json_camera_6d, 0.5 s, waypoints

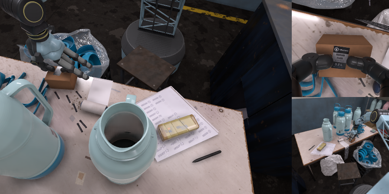R -372 -113 676, -12 50 86, 99 8 9, 22, tips 0 -25 158, 30 125 157, 0 21 160, -30 122 160. Camera 1237, 12 -51 -85
{"arm": {"position": [-0.372, -0.113, 0.676], "rotation": [0.017, -0.861, 0.508, 0.993, 0.075, 0.093], "gripper": 0.022, "thumb": [0.000, -0.025, 0.158], "index": [0.030, 0.125, 0.157], "middle": [0.000, 0.021, 0.160], "ring": [-0.030, 0.122, 0.160]}}

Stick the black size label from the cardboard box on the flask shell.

{"arm": {"position": [-0.372, -0.111, 0.681], "rotation": [0.021, -0.861, 0.508, 0.992, 0.079, 0.094], "gripper": 0.007, "thumb": [0.000, -0.023, 0.157], "index": [0.030, 0.115, 0.165], "middle": [0.000, 0.017, 0.158], "ring": [-0.030, 0.116, 0.164]}}
